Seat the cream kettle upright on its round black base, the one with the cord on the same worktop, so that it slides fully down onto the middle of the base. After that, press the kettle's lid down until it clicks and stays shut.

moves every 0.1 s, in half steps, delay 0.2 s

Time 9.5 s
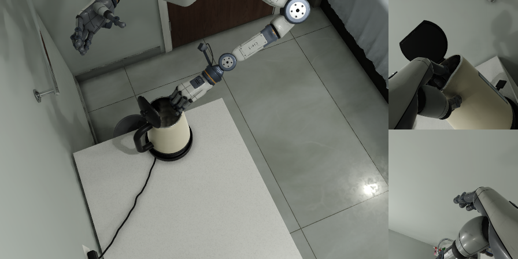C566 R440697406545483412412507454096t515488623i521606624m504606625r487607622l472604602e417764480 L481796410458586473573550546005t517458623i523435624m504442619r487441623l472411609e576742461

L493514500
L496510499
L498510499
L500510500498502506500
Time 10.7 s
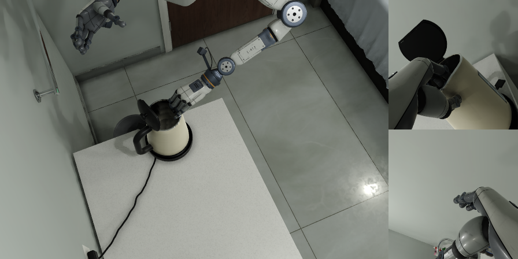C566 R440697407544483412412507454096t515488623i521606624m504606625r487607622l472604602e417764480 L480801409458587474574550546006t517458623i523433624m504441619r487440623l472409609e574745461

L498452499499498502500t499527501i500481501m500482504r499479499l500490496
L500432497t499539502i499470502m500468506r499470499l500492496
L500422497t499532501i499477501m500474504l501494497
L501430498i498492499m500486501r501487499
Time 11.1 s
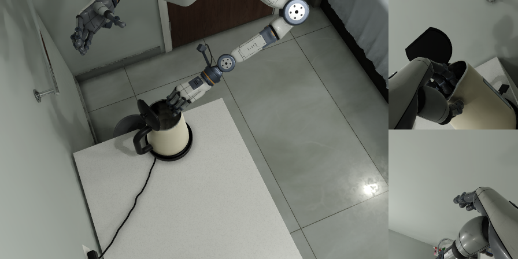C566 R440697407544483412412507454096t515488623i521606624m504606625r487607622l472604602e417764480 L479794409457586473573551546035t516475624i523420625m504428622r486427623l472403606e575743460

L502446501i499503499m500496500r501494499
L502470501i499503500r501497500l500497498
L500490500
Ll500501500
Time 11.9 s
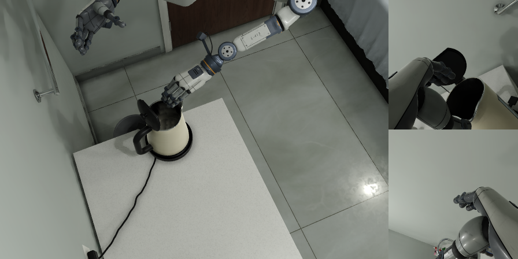C566 R440697407545483412412507454096t515488623i521606624m504606625r487607622l472604602e417764480 L480780409457586473573551546077t515499624i521407626m504407625r487406622l473404606e578730458

L479428482502484497500t500488500i500513500m500512500r500512500l500512501
L474414475504482495500t500490500i500513500m500512500r500512500l500512500
L461422465504484495500t500491500i500512500m500512500r500512500l500512500
L447440455502486497500t500491500i500511500m500512500r500513500l500511500
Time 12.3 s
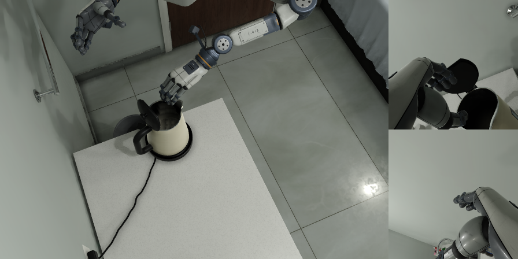C566 R440697407544483412412507454096t515488623i521606624m504606625r487607622l472604602e417764480 L476768406461587471570549553047t515484624i521422625m504423625r487421622l472419609e577728455

L434468445502490497500t500491500i500511500m500512500r500513500l500512500e423554432
L429492441501494498500t500490500i500512500m500511500r500512500l500511500
L435502446500494500500t500490500i500505500m500505500r500506500l500505500
L448510456500494500500t500496500i500503500m500501500r500503500l500504500
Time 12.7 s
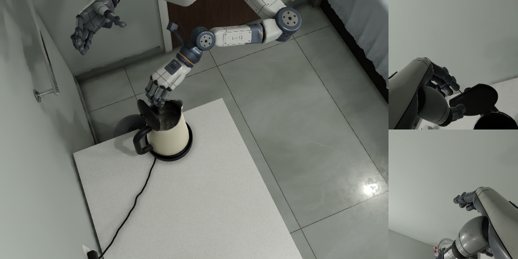C566 R440697407544483412411507454096t515488623i521606624m504606625r487607622l472604602e417764480 L467757398466589470566546559024t515474624i521435625m504436625r487435622l472433609e565737444

L474520475t501493498i500505499m500503499
L500528497t500497500i500502500m500502500
L519526514t500493498i500503499m500502499
L528518523t499500501i500499501m500500501
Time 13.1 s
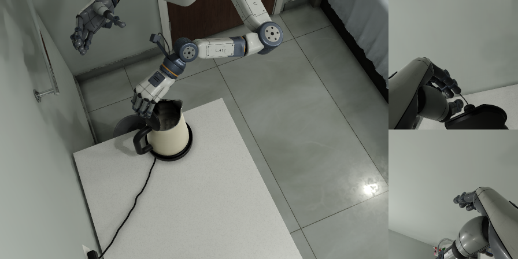C566 R440697407544483412412507454096t515488623i521606624m504606625r487607622l472604602e417764480 L456760388467589469565545562006t516464624i521444625m504443625r487442622l472440609e552744436

L534516528t500497499i500503499m500501500
L537518531t501491497i500506498m500503499
L537530531t500502501i500499500m500499500
L537544531
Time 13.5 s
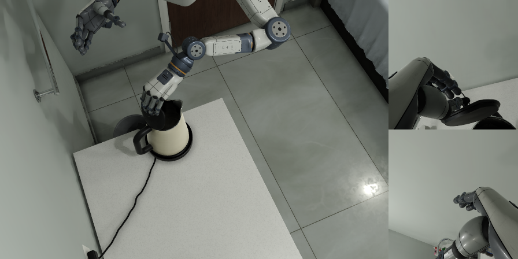C566 R440697407545483412412507454096t515488623i521606624m504606625r487607622l472604602e417764480 L462764394467589469564546562001t515461623i521446625m504444625r487442622l472441609e558744441

L529550525m500498501
L521548518
L512540511
L506532505
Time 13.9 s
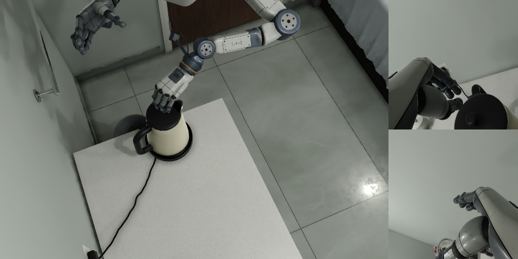C566 R440697407545483412412507454096t515488623i521606624m504606625r487607622l472604602e417764480 L469774399467589469564546562005t515463624i521444625m504443625r487442622l472441609e566743448

L502526501
L500522500
L500514500
L501510498500500497500
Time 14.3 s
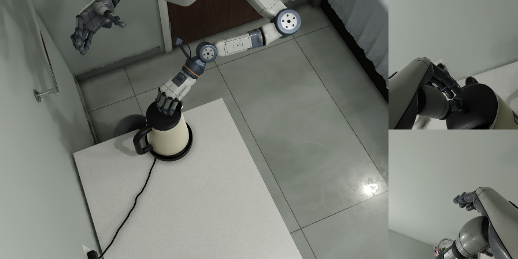C566 R440697407545483412412507454096t515488623i521606624m504606625r487607622l472604602e417764480 L470780400467589469564546562004t515462624i521444625m504443625r487442622l472441609e567745451

Lt500504501
Lt499505501
Lt499506501
L500506500t499507502e498512506
L498506499e494530515
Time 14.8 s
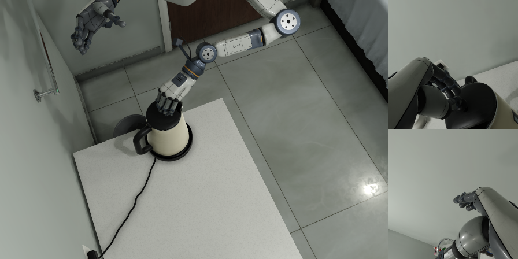C566 R440697407545483412412507454096t515488623i521606624m504606625r487607622l472604602e417764480 L470780400467589468564546561001t516460623i521444625m504443625r487442622l472441609e567745451

Lt499508502e492538521
L500508500e489542524
L499508502t500508502e485546526
L499508502503502500500e483548530
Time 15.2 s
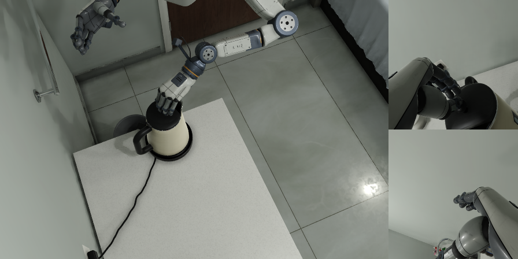C566 R440697407545483412412507454096t515488623i521606624m504606625r487607622l472604602e417764480 L470780400467589468564546561003t515461624i521444625m504443625r487442622l472441609e566750453

Lt500509502e479550532
L499508502e472550534
Lt501509502e466550535
L500498503t501522502i500489500m500489500r500489500l501492500e474538525
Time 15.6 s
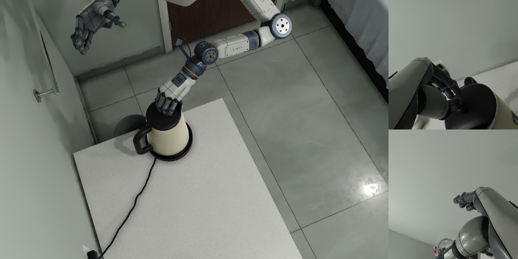C566 R440697407545483412412507454096t515488623i521606624m504606625r487607622l472604602e417764480 L470780400466589469564546561003t514461624i521444625m504443625r487442622l472441609e563759459

L505474504t502537500i500483500m500477500r500482500l500480500e489512504
L512446504t502551495i500467500m500472500r500468500l499470499
L525424504t500531497i500470500m500473500r500473500l498475498
L544424511t501508499m500482499r500482499l501485497
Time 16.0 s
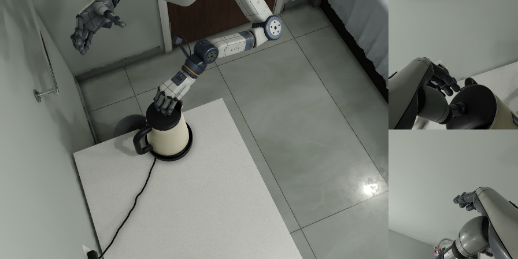C566 R440697407545483412412507454096t515488623i521606624m504606625r487607622l472604602e417764480 L470778400467589469564545562032t515480626i521434625m504432626r487433622l472432610e558766463

L568438519t501494502r500492499
L582452524t501493502m500497500l501496499e569446547
L582460527t498496500e548476566
L579468525t498498500l500498499e527500570
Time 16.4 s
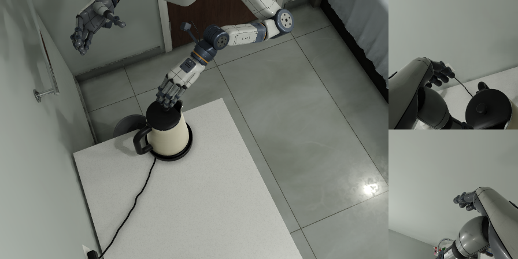C566 R440697407545483412412507454096t515488623i521606624m504606625r487607622l472604602e417764480 L478764402467589469564545562087t516508623i521405625m504406625r487406622l472407608e568756463

L566476519e514506561
L546484512e507506540
L525492506e503502520
L509498502500500500500e502500507
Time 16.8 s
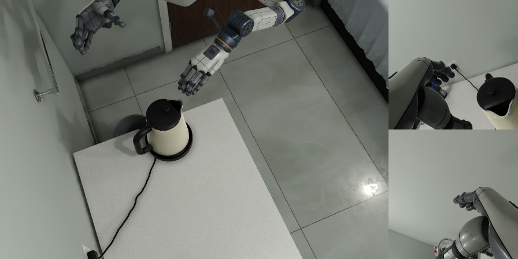C566 R440697407545483412412507454096t515488623i521606624m504606625r487607622l472604602e417764480 L495756408467589468564545562083t515502624i521405625m504404625r487404622l473405607e575754476

hold
hold
hold
hold
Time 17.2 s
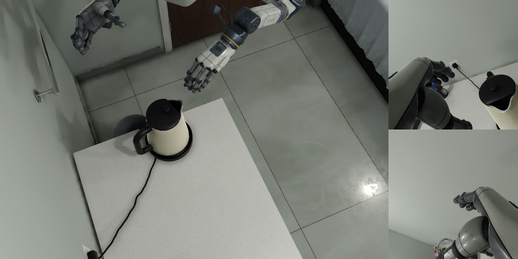C566 R440697407545483412412507454096t515488623i521606624m504606625r487607622l472604602e417764480 L500755409467589468565545561083t515502624i521405625m504404626r487404622l473406607e575754479

hold
hold
hold
hold
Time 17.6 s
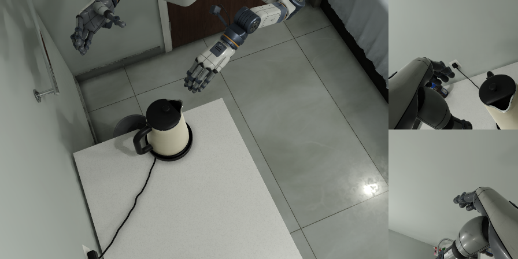C566 R440697407545483412412507454096t515488623i521606624m504606625r487607622l472604602e417764480 L500755409467589468564545562083t515502624i521405625m504404626r487404622l473406607e575754479

hold
hold
hold
hold
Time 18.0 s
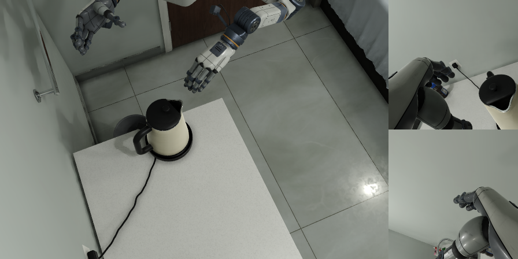C566 R440697407545483412412507454096t515488623i521606624m504606625r487607622l472604602e417764480 L500755409467589468564545562083t515502624i521405625m504404626r487404622l473406607e575754479

done
